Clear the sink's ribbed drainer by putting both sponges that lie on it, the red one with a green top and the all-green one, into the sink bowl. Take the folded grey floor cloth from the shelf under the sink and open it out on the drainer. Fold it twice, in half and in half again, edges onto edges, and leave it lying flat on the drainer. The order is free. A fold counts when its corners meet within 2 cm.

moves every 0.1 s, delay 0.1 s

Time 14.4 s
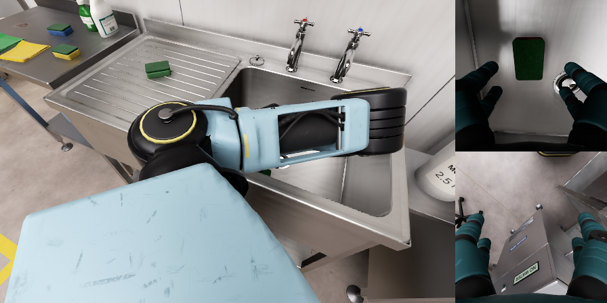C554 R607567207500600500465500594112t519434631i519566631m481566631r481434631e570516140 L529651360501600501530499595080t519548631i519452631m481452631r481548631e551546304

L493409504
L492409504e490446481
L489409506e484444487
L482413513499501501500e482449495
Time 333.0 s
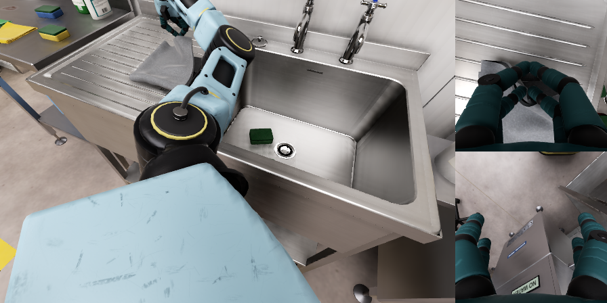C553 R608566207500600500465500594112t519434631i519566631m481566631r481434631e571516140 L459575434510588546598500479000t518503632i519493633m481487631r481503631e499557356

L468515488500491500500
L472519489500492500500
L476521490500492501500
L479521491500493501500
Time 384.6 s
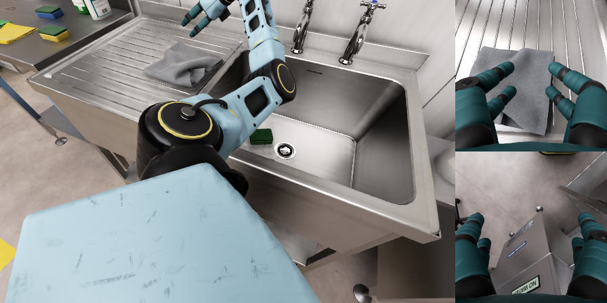C553 R607567207500600500465500594112t519434631i519566631m481566631r481434631e571516140 L473569428430566529535497594044t518530631i519470631m481470631r481530631e522567345

L504499494517473481500t500504500i500495500m500495500r500505500
L504500493519470478500t500505500i500494500m500494500r500506500
L505500492520469477500t500505500i500494500m500494500r500506500
L505500492520468476500t500505500i500495500m500494500r500506500
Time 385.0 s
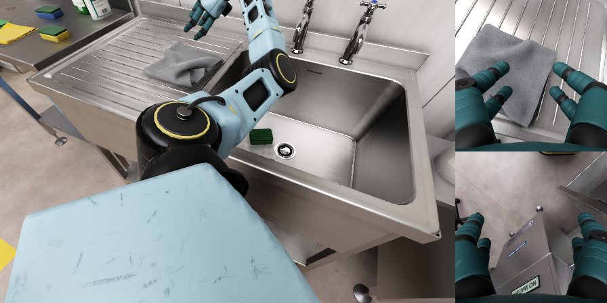C553 R607567207500600500465500594112t519434631i519566631m481566631r481434631e571516140 L475569426437574522505475597055t518536631i519464631m481464631r481536631e522561346

L506500491520468476500t500506500i500494500m500494500r500506500
L505501491520468477500t500505500i500495500m500495500r500505500
L506501490521467480500t500505500i500495500m500495500r500505500e505497497
L506502490521465484500t500505500i500494500m500494500r500506500
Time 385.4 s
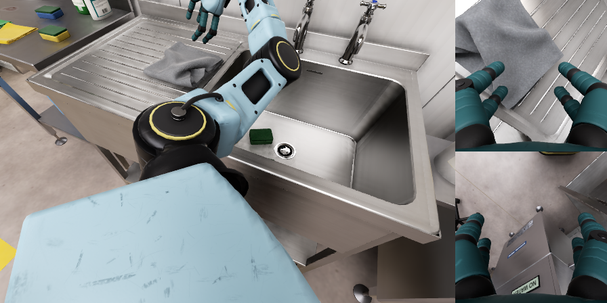C553 R607567207500600500465500594112t519434631i519566631m481566631r481434631e571516140 L477570423450584520464458584068t518543631i519458631m481458631r481542631e523557346

L507502489521463488500t500506500i500493500m500493500r500506500
L507503489521462490500i500495500m500495500r500505500
L507504488521462491500
L507504488521462491500t500505500i500495500m500495500r500506500
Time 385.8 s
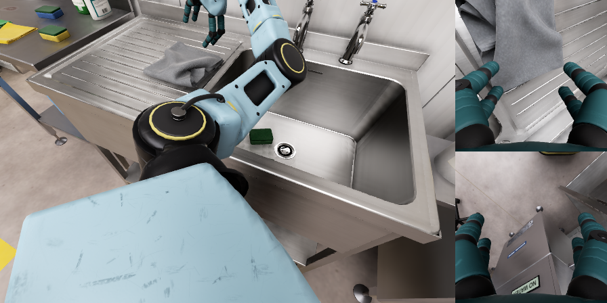C553 R605567204500600500466500594112t519434631i519566631m481566631r481434631e568517137 L479571419453586522431449552080t518549631i519452631m481452631r481548631e525559342

L507505488521462491500i500495500r500505500
L507506488521462491500
L508508488521462491500
L508510488522463492500t500503500i500497500m500497500r500503500
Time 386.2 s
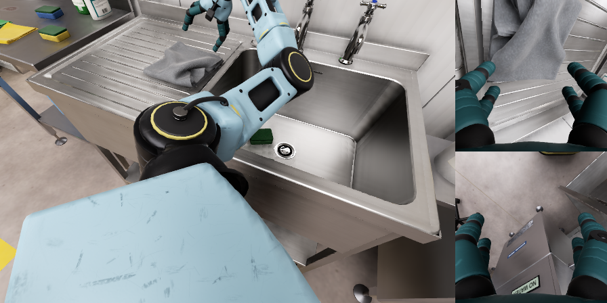C553 R605567204500600500466500594112t519434631i519566631m481566631r481434631e568517137 L481573415453585522414450507089t518553631i519447631m481448631r481553631e528562338

L508512488524464493500m500497500
L508513488526465494500e511525481
L509515487527465495500
L509517487528466496500t500503500i500497500m500497500r500503500
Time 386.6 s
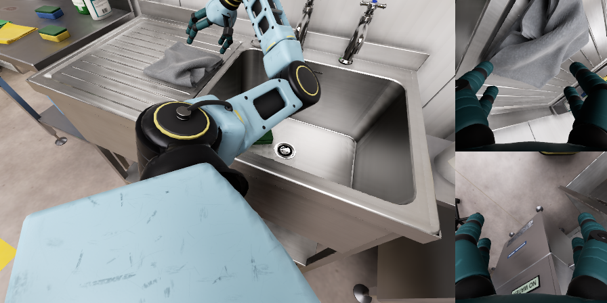C553 R605567204500600500466500594112t519434631i519566631m481566631r481434631e568517137 L484576412450583526416461461094t518555631i519445631m481445631r481555631e532569333

L509519488528466497500m500497500
L509520488528466497500
L509520489528467497500
L509519489526469497500
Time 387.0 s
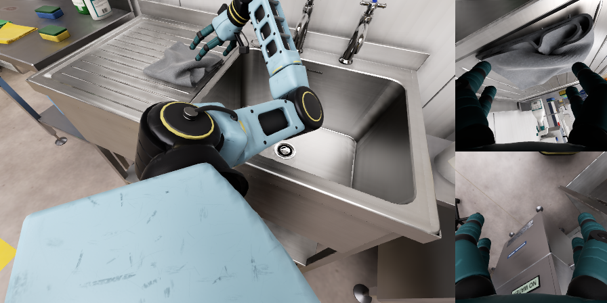C553 R605567204500600500466500594112t519434631i519566631m481566631r481434631e568517138 L487582408442576530437482425100t518558631i519442631m481442631r481558631e534577325

L507515491521475498500
L505511493516481498500
hold
L501503498
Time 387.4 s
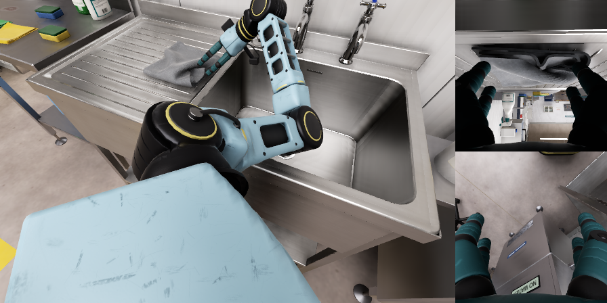C553 R605567204500600500466500594112t519434631i519566631m481566631r481434631e568517138 L489587406436570531459503409100t518558631i519442631m481442631r481558631e534582321

hold
hold
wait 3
L498500500
hold
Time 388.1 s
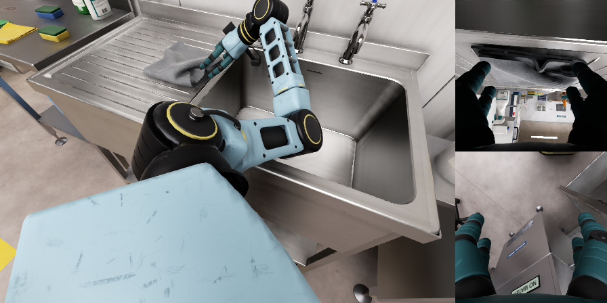C553 R605567204500600500466500594112t519434631i519566631m481566631r481434631e568517138 L490587406435570531462505408100t518558631i519442631m481442631r481558631e534582321

hold
hold
hold
L498497500498503500500t500497501i500504501m500504501r500497501
L498495501494507501500t500493501i500510502m500510502r500490502
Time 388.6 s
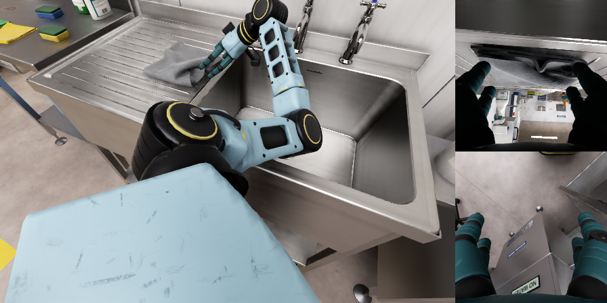C553 R605567204500600500466500594112t519434631i519566631m481566631r481434631e568517138 L489587406435570531461505408099t518558631i519443631m481443631r481558631e534582321

L496490502487514502500t500496500i500504500m500504500r500496500
L494486503481521503500t500497499i500502499m500502499r500498499
L493482504476527504500t500498500i500501499m500501499r500500499
L492480505474530504500t500496499i500503499m500503499r500492499
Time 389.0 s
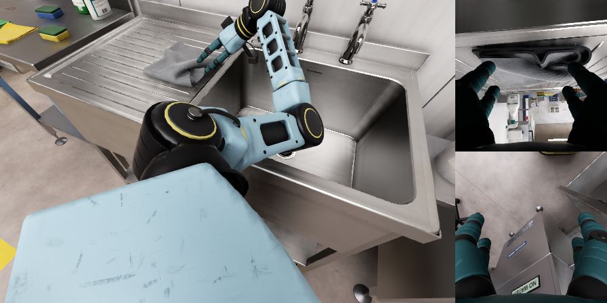C553 R605567204500600500466500594112t519434631i519566631m481566631r481434631e568517138 L488584407439573530445488418088t518552631i519448631m481448631r481553632e535578324

L492480506472532504500t500496500i500504500m500504500r500497500e496479519
L491482508472533505500t500491500i500504500m500509500r500492500
L491484509472533506500t500495500i500505500m500505500r500496500
L491486510473533507500t500495500i500509500m500504500
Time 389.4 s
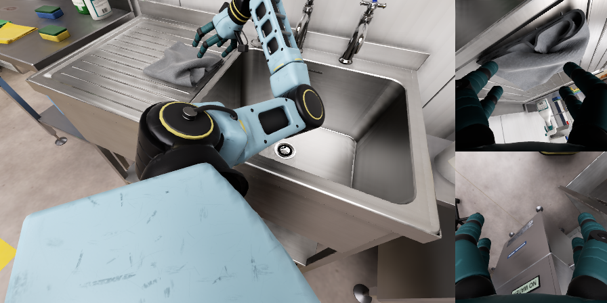C553 R605567204500600500466500594112t519434631i519566631m481566631r481434631e568517138 L486578409445579527422464449075t518545631i519453631m481455631r481545631e533572330

L492489510475534509500t500495500i500504500m500504500r500496500
L492491510476535510500i500504500m500505500r500496500
L492493510477536510500t500495500i500504500r500496500
L492494511477535510500t500495500m500504500r500496500
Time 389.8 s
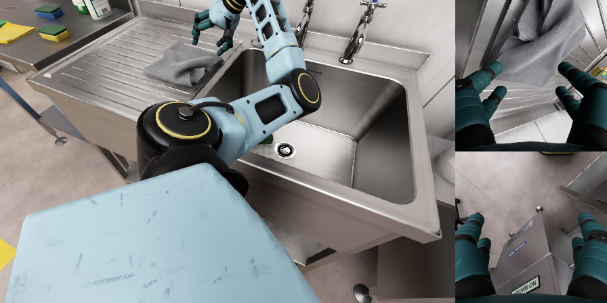C553 R605567204500600500466500594112t519434631i519566631m481566631r481434631e568517137 L484575413447581525416447492064t518539631i519459631m481459631r481542631e531567334

L492495512477535510500t500495500i500505500m500505500r500496500
L492497513477535511500t500495500i500505500r500495500
L493498513477536511500t500496500i500505500m500505500r500495500
L493500514478536511500t500495500i500505500m500505500r500495500e489498510
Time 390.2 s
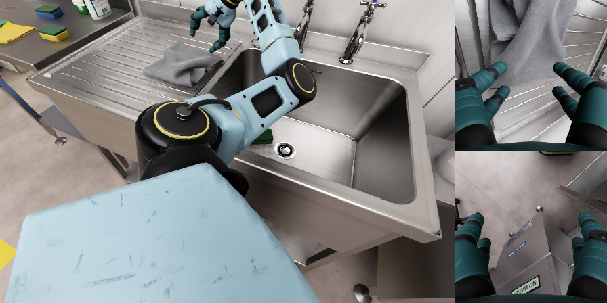C553 R605567204500600500466500594112t519434631i519566631m481566631r481434631e568517137 L482574417447581524428442537053t518533631i519464631m481464631r481537631e528564338

L493502514477535511500t500495500i500505500m500505500r500495500
L493503514477534512500i500505500m500505500r500495500
L494505514476533514500i500505500m500504500r500495500
L495506515475532515500t500496499i500505499m500505499r500495499
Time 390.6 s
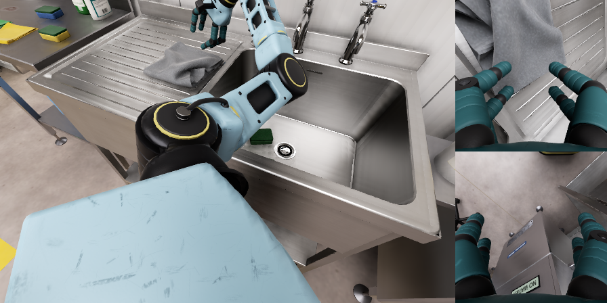C553 R605567204500600500466500594112t519434631i519566631m481566631r481434631e568517137 L480576422445580524456449574043t518529631i519469631m481469631r481531631e525564341

L495507515475532517500t500498500i500504500m500504500r500495500
L495508515475531517500t500495499i500507499m500507499r500493499
L495510516475531517500t500500501i500501500m500501500r500499500
L495511516475531517500t500495499i500507498m500507498r500493498
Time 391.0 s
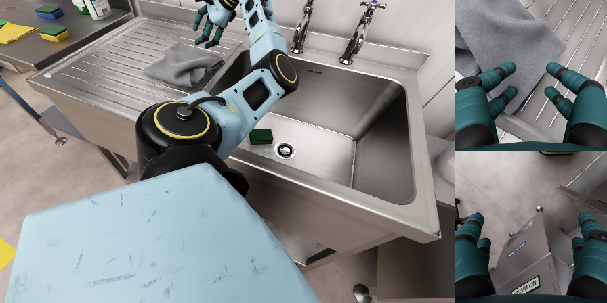C553 R607567207500600500465500594112t519434631i519566631m481566631r481434631e571516140 L478578428438576521493468594034t518525631i519475631m481474631r481526631e521563346

L496512516475531517500t500501500i500500501m500500501r500499500
L496512516475531517500t500495499i500507499m500507499r500492499
L496512516476530516500t500501501i500499501m500499501r500501501
L496511514477528515500
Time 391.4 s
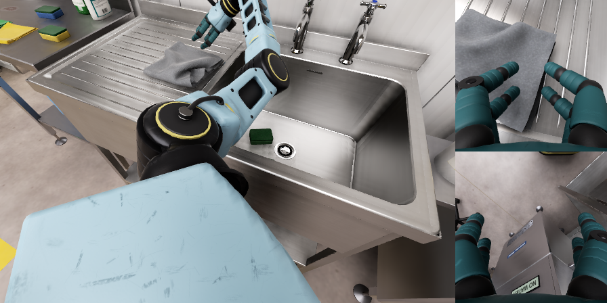C553 R607567207500600500465500594112t519434631i519566631m481566631r481434631e571516140 L477582434432570522528497596027t518522631i519479631m481478630r481521630e517564348

L497508511482523512500
L497506508487517509500
L498502504493510505500
L499501501
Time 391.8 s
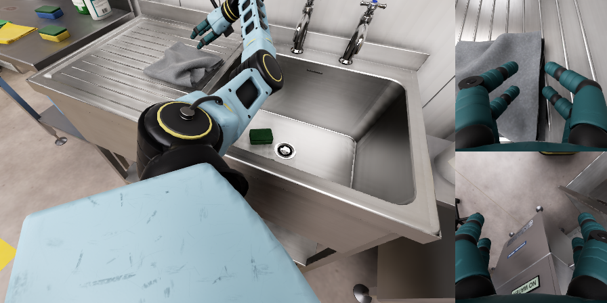C553 R607567207500600500465500594112t519434631i519566631m481566631r481434631e571516140 L476584437429566525547518586031t518524631i519476631m481476631r481524631e515565349

L499499499499502501500
hold
L499499499
hold
hold
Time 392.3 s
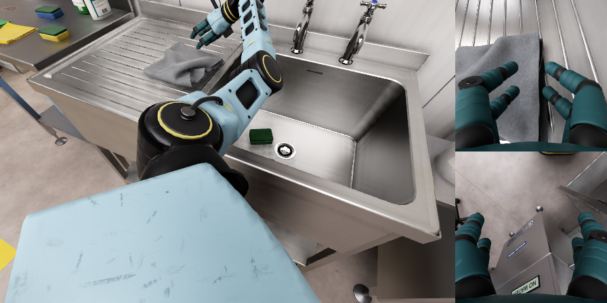C553 R607567207500600500465500594112t519434631i519566631m481566631r481434631e571516140 L476585438429566526548519585031t518524631i519476631m481476631r481524631e515566349

hold
L499501498
L499504498499500500500
L499506497
L499507497
L498507497
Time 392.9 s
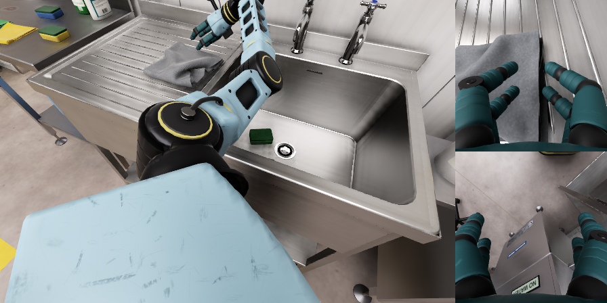C553 R607567207500600500465500594112t519434631i519566631m481566631r481434631e571516140 L476586437429566525548520585031t518524631i519476631m481476631r481524631e515566349

L498506498499500500500
L498506498
L498506498
L499507498
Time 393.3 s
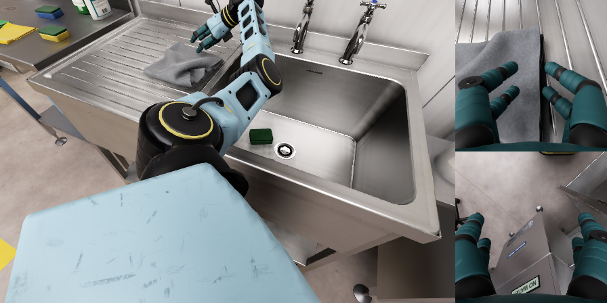C553 R607567207500600500465500594112t519434631i519566631m481566631r481434631e571516140 L476588437429566525548521585031t518524631i519476631m481476631r481524631e515568348

L499507498
L499507498499500501500
L499507498
L499507498
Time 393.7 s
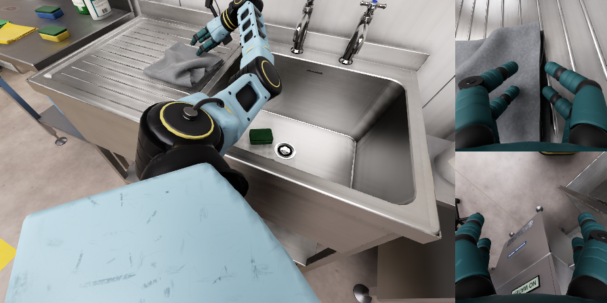C553 R607567207500600500465500594112t519434631i519566631m481566631r481434631e571516140 L475591437428566524548521585031t518524631i519476631m481476631r481524631e515569348

L499507498
L500507499
L500507499
L500507499
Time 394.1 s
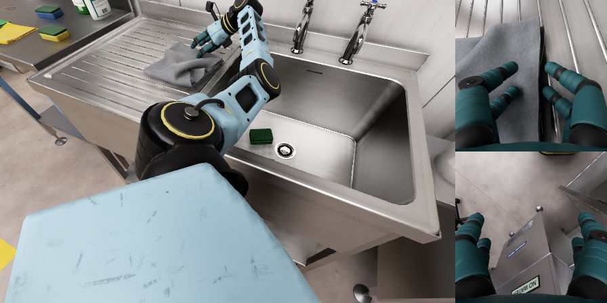C553 R607567207500600500465500594112t519434631i519566631m481566631r481434631e571516140 L475593437428565524548522585031t518524631i519476631m481476631r481524631e515570348

L499499499
hold
Lr500502501
hold
